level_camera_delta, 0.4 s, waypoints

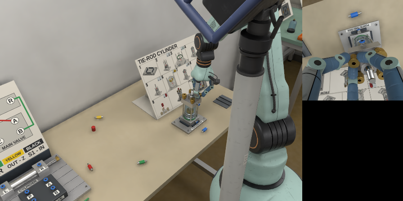R 211 751 1029, 0 100 0, -100 0 0, 15, tips 0 -13 146, 14 8 146, -14 8 146. Base. Camera 916, 0 61 79, 100 0 0

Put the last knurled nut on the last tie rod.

R499500499500500513510t500494500i505503500m495503500 B500500500
